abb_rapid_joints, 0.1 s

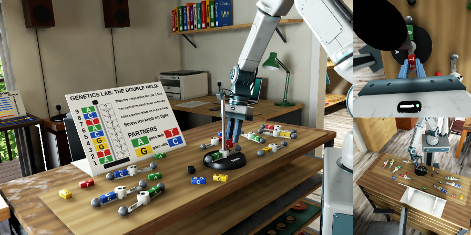R joints 31 31 -4 116 27 39 -122, 460 -200 80, 11 24 -97, 91 -41 1, 17. Torso joints 583. Camera 182 803 401, 43 -88 -22, -90 -43 -6
MoveAbsJ [31.1,31.4,-3.5,115.6,27.5,38.8,-122.5], vmax, fine, tool0;
g_MoveTo 17.3;
Set_torso [583.0];

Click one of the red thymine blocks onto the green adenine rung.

MoveAbsJ [31.5,32.9,-2.8,116.4,28.5,36.1,-123.1], vmax, fine, tool0;
g_MoveTo 0.3;
